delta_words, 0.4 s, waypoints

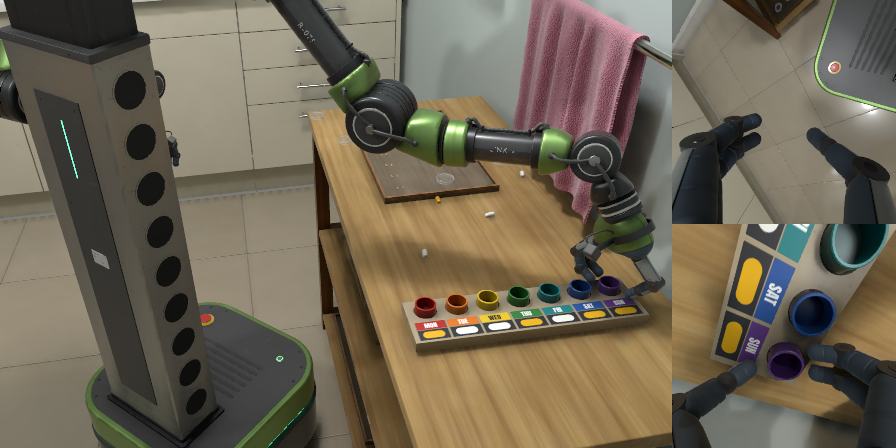R 435 700 840, 4 100 6, -62 -2 78, 49, tips 0 -35 129, 12 31 130, -12 31 130. L -459 795 1457, 15 94 31, -43 34 -84, 49, tips 0 34 146, 12 -33 147, -12 -33 147. Base. Camera 1482, -1 55 83, 100 3 0

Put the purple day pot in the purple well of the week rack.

R left 2 up 9 away 3 tipaway 0 close 2t500502501i500500500m500500500 L right 0 tipaway 0 open 1t500500500i500500500m500500500 B500500500
